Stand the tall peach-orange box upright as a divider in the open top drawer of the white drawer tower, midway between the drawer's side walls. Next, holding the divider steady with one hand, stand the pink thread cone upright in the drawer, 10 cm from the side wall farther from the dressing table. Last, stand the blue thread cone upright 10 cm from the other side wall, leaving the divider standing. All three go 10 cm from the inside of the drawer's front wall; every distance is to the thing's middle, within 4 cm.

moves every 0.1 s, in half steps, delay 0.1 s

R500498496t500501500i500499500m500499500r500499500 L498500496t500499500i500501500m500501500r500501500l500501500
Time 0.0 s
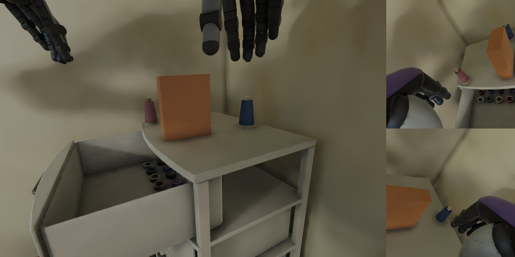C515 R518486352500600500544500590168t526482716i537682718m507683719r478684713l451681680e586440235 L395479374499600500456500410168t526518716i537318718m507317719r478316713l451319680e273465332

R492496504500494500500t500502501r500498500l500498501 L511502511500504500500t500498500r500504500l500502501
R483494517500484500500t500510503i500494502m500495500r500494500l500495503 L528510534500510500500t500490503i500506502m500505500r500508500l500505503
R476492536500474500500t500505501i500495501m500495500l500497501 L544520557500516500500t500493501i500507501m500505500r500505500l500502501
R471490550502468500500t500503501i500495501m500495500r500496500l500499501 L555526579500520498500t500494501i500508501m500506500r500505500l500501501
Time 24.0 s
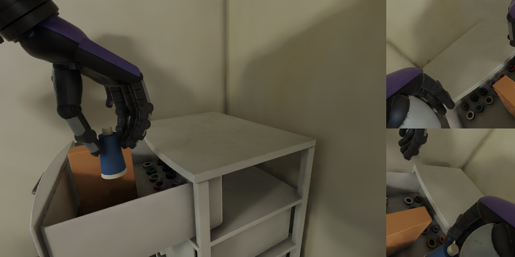C515 R448533350500600502558498582033t526552717i537615720m507608718r478607713l452611691e537445266 L405517418500600500407500462102t526482718i537354720m507354719r478353713l451350691e284482334

R485516487496502500500
hold
hold
hold
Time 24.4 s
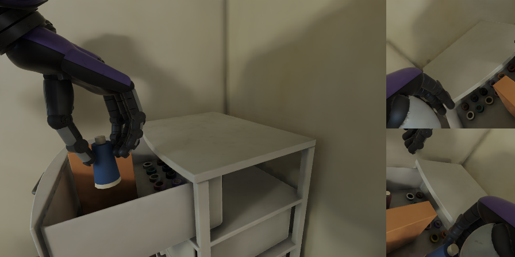C515 R446536348501600501559499581033t526552717i537615720m507608718r478607713l452611691e533450267 L405517418500600500407500462102t526482718i537354720m507354719r478353713l451350691e284482334

R498528498
R500560496e502564496
R502582494e505598490
R504590494e505588488
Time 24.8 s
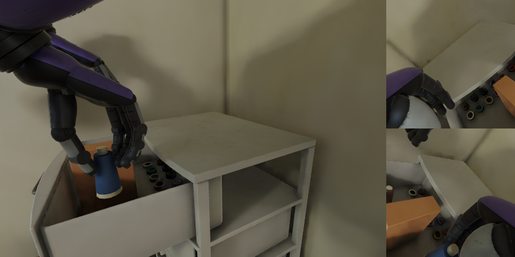C515 R446545348501600500559500581033t526552717i537615720m507608718r478607713l452611691e533456267 L405518418500600500407500462102t526482718i537354720m507354719r478353713l451350691e284482334

R502592494
R500590494
R500572496e501564486
R500552494e503574482
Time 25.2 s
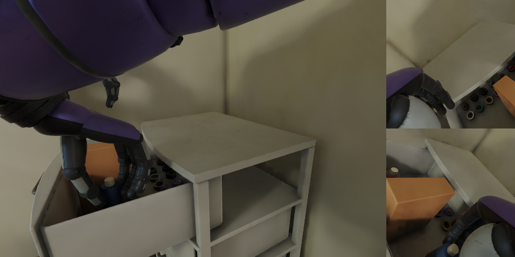C515 R446563348501600499559500581033t526552717i537615720m507608718r478607713l452611691e533470266 L405518418500600500407500462102t526482718i537354720m507354719r478353713l451350691e284482334

R502536494e503564482
R502526496t502515496i499484496e499550486
R498516496t501506499i500493499m500499500e499530490
R496508496t500499500i500501500m500501500
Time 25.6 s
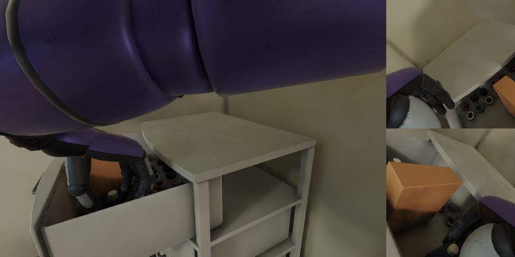C515 R447573348500600500559500581033t526552717i537616720m507608718r478607713l452611691e532483262 L405517418500600500407500462102t526482718i537354720m507354719r478353713l451350691e284482334

R496502498t500499500i500502500m500502500r500502500l500502500
Rt500498500i500503500m500504500r500504500l500504500
R500482498t500497500i500504500m500505500r500505500l500505500
R500456496t500490500i500509500m500512501r500515500l500515500
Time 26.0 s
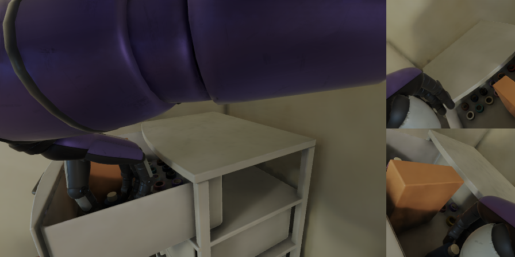C515 R447573348500600500559499581039t526549717i537618720m507611718r478610713l452614691e532484262 L405518418500600500407500462102t526482718i537354720m507354719r478353713l451350691e284482334

R498422498t500484500i500513499m500518501r501515500l501518500
R496400496t500499500i500498499m500503501r500506500l500505500e507458510
R496388494t500497500i500501499m500505500r500507500l500505499e507454510
R495388488e505450510
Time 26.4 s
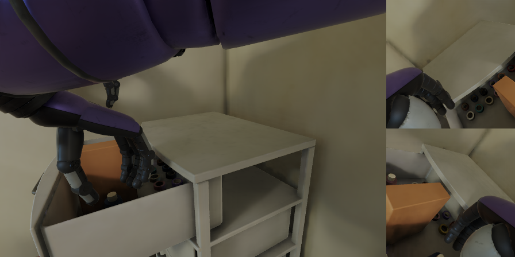C515 R447555348500600502559499581058t526540717i537625719m507623719r478623713l452627692e534477263 L405517418500600500407500462102t526482718i537354720m507354719r478353713l451350691e284482334

R495390482t500488500i500512500m500513500r500513500l500513500e503446510
R494394472t500498500i500502500m500502500r500502500l500502500e504448508
R494400466t501492500i500507500m500507500r500507500l500507500e506428508
R494406464t501499500i499500500m500501500r500501500l499500500e508418506
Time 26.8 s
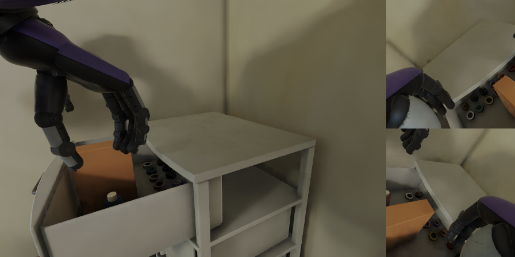C515 R446532343500600502559499581072t526533717i537632719m507631719r478632713l452636691e536465265 L405518418500600500407500462102t526482718i537354720m507354719r478353713l451350691e284482334

R496422468t500490500i500509500m500510500r500509500l500509500e510424501
R498444474t500488500i500512500m500512500r500512500l501507500e510432499
R499468486l501507500e508458498
R500486494i500505500l500506500e506484498
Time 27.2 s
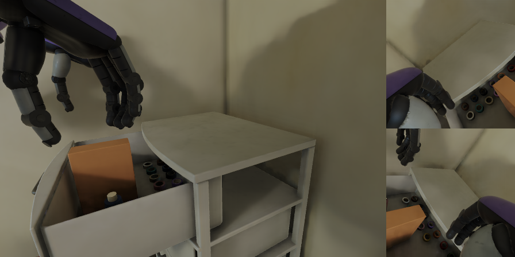C515 R446517338500600503559498581096t526521718i537644719m507644719r478644713l453645691e538447266 L405518418500600500407500462102t526482718i537354720m507354719r478353713l451350691e284482334

hold
hold
hold
hold
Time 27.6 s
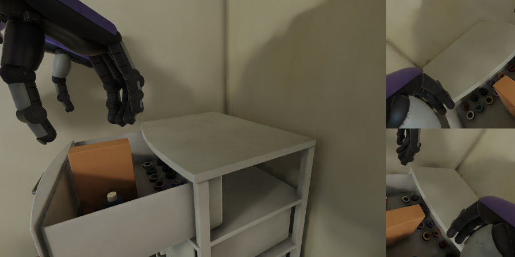C515 R446517338500600501559499581102t526518717i537646719m507646719r478647713l452650691e538444266 L405518418500600500407500462102t526482718i537354720m507354719r478353713l451350691e284482334

R498498496
hold
hold
hold
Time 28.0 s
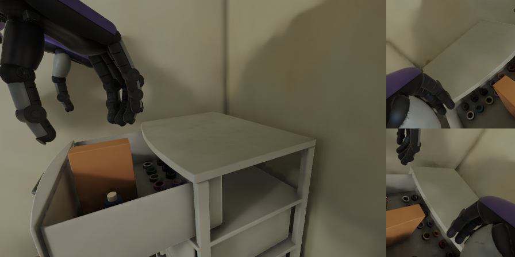C515 R446517338500600501559499581102t526518717i537646719m507646719r478647713l452650691e538444266 L405518418500600500407500462102t526482718i537354720m507354719r478353713l451350691e284482334

hold
hold
hold
hold
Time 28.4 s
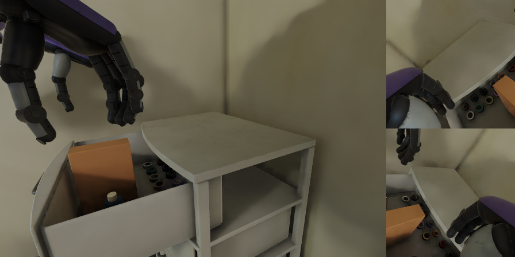C515 R446517338500600500559499581102t526518717i537646719m507646719r478647713l452650691e538444266 L405518418500600500407500462102t526482718i537354720m507354719r478353713l451350691e284482334

done
